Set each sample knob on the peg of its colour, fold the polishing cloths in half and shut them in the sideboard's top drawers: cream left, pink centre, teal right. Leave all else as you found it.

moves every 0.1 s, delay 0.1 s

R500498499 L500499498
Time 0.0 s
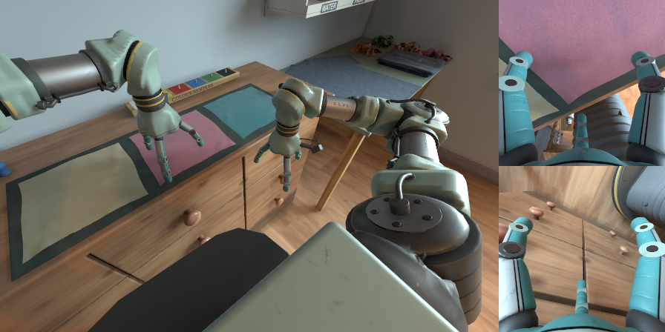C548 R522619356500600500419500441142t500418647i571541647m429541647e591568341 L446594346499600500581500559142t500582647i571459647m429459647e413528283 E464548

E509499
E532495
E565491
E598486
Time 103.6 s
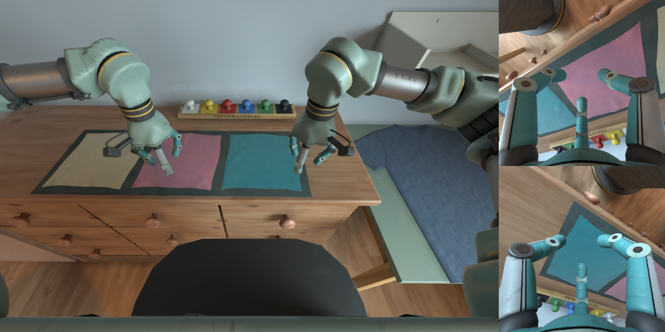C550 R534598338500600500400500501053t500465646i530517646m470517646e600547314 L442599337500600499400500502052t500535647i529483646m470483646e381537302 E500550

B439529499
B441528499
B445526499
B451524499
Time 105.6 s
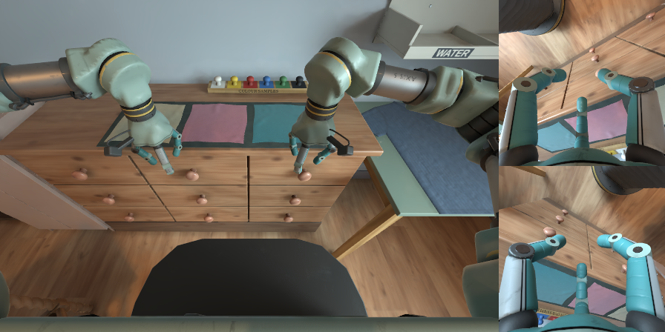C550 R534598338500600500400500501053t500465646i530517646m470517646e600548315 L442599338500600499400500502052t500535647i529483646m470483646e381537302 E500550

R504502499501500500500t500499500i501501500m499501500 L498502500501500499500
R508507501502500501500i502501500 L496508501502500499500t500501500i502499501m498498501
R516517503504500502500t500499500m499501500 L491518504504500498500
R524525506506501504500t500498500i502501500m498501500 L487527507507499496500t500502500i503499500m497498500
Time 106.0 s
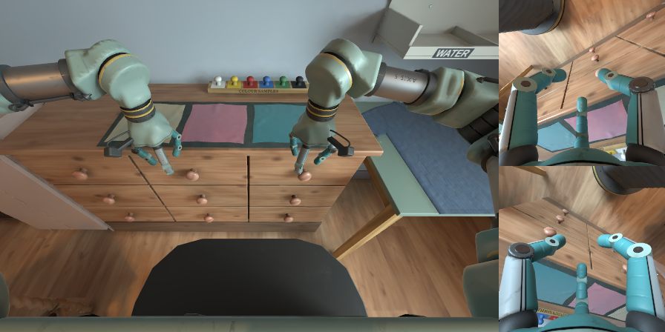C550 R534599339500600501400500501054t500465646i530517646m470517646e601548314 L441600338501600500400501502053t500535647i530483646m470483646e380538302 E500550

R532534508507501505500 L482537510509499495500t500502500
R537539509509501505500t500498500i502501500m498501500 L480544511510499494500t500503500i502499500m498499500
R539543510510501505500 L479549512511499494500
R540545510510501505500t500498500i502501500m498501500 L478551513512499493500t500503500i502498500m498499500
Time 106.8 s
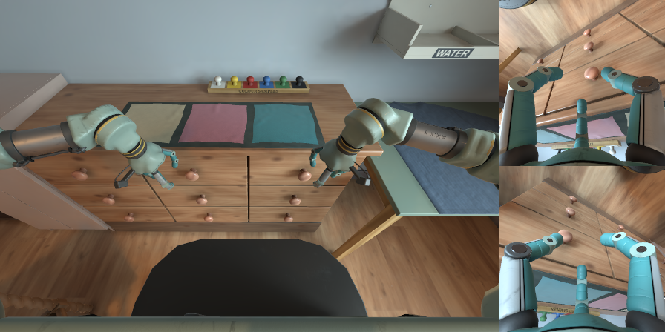C550 R556624346489598519401489502062t500461646i534519646m466519646e621566295 L430627347513597521401513501064t500540647i534480647m465480647e369558290 E500550

R523542507515501508500m498501500 L493534503517498491500
R515536505517501509500t500498500i502502500m497501500 L497530501517498490500t500503500i502499500m498498500
R509530502518501510500i502501500 L499527501517498490500t500502500m498499500
R505527500519501510500t500498500i503501500m498501500 L501525501518498490500t500502500i503499500m498498500
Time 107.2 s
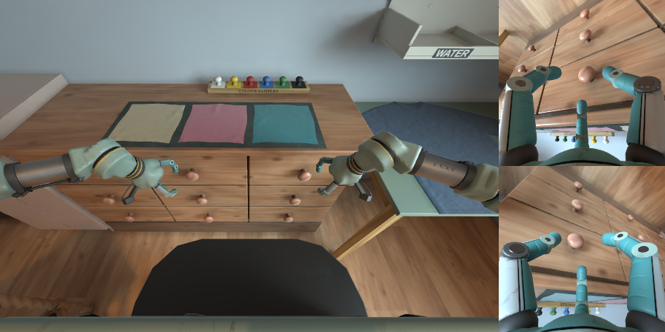C550 R564638349482592534402480501068t500458646i536521646m464521646e628575283 L427640350522590538403523503068t500542647i536479647m464479647e365566282 E500550

R502526500519502511500 L502525501518499490500i502499500m498499500
R499526500519501511500t500497500i503501500m498502500 L503524500517499490500t500502500i502499500m498499500e498533476
R498522500516501510500i502501500 L504521499515499491500t500502500m498499500e500534477
R498518499514501508500 L504516499512499492500e502535477
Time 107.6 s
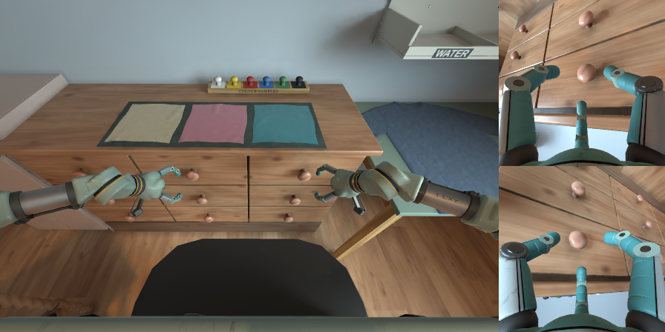C550 R565647350472581552405469497072t500456646i538522646m462522646e631582272 L428648351531578554406533506073t500544647i539478647m461478647e363575274 E500550

R498514499511501506500e498522482 L506512500511500493500e505540474
R496513499511500506500t500499500i501501500m498501500e494529479 L504511500510500494500t500502500i502499500m499499500e508547468
R495512500511500506500e489542470 L502512500511499494500e512551464
R496513500512501507500t500499500e484549464 L500513500511498494500t500501500e515550463
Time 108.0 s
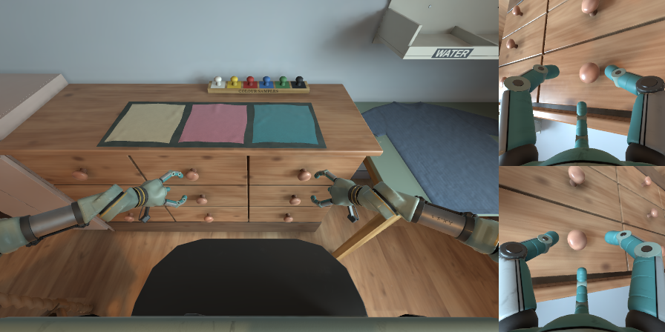C550 R564652351467570563408462493075t500454646i540523646m461523646e631589266 L430653352537568564409539511076t500546647i539477647m460477647e364587266 E500550

R498515501513502507500t500498500i502501500m498501500e479552461 L500515501512498493500t500501500i501499500m498499500e519549465
R499518503515502508500e474551462 L503518504514498492500i501499500e525550467
R497522506517502509500t500498500e468551466 L505521507516498491500t500501500i501499500e531551472
R492525511518502510500e461551474 L509523512517497491500t500501500e537550479
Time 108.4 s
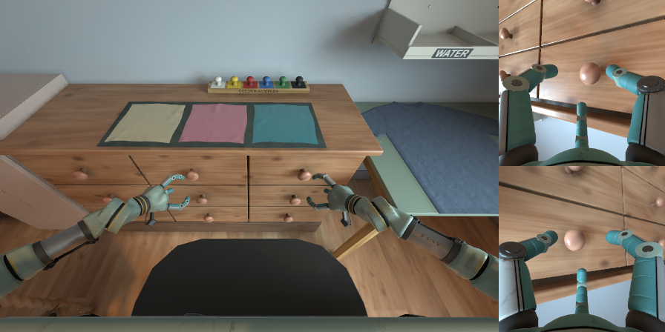C550 R562656352462558572411456488079t500453646i541524646m459524646e625605254 L431657353541556572412545515079t500548647i541476647m459476647e369603255 E500550

R488525516518502510500e458548485 L511522516517497490500t500501500i501499500m499500500e539547488
R487521519517502510500 L513518518516498491500e538540496
R487515519515502508500 L512514517514498492500
R490509515512502506500 L510508513511499494500
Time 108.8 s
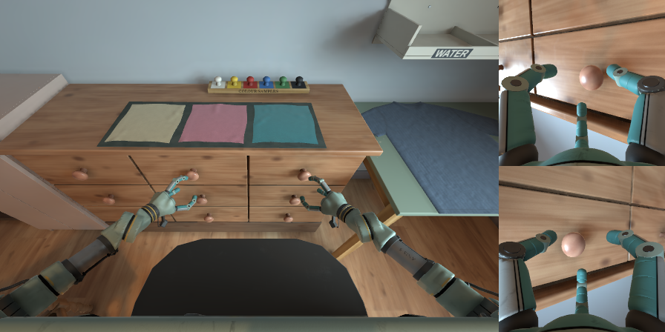C550 R559664357457538582416450480080t500452646i542524646m458524646e613620248 L434664358544537582417551522081t500548647i542476647m458476647e380618250 E500550

R492504510508501504500 L507504509507499496500
R496501505
hold
hold
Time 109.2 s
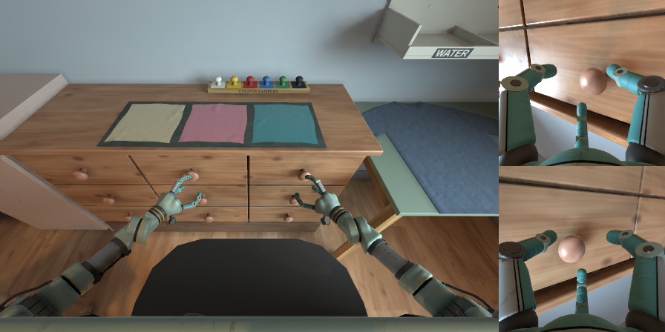C550 R556666361457527586419447475080t500452646i542524646m458524646e607625250 L437666362545527585419553526081t500548647i542475647m458476647e387623251 E500550

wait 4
R499499499
hold
hold
hold
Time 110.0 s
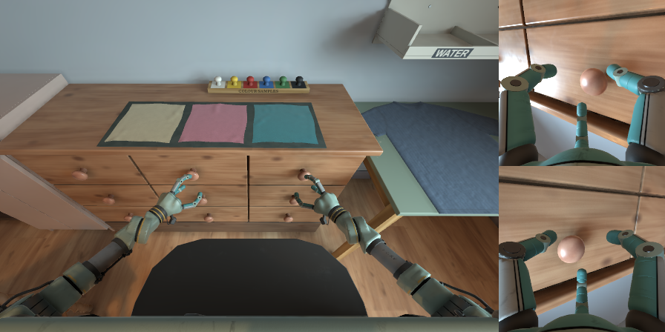C550 R556666361457526586419447475080t500452646i542524646m458524646e606625250 L437666362545527585419553526081t500548647i542475647m458476647e387623251 E500550

R500498500
R500498501 L500499500
R500497502 L500499502
R500497503 L500498503
R500497505 L501497505
R500497506501500501500 L501497505
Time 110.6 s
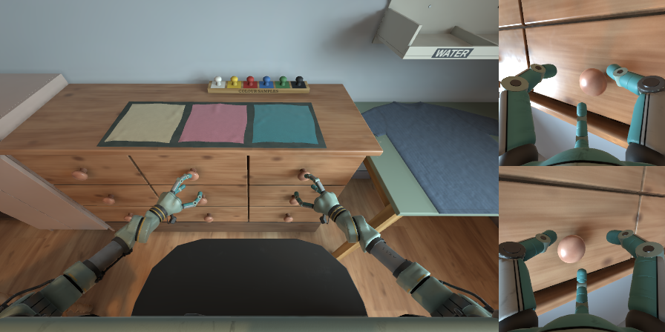C550 R556666362457526586419447475080t500452646i542524646m458524646e606625251 L437666363545527585419553526081t500548647i542475647m458476647e387623252 E500550

R499497506 L501497506
R499497506 L501497507
R499496507 L501497507
R500497507 L501497507
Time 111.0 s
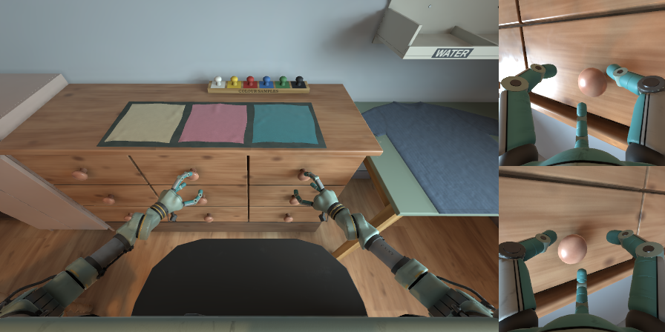C550 R556665364457525586419447475080t500452646i542524646m458524646e606625253 L437666365545527585419553526081t500548647i542475647m458476647e387623254 E500550

R500497507 L501496507501499500500
R500497506 L501496507
R500497506 L501497507
R500497506 L500498507
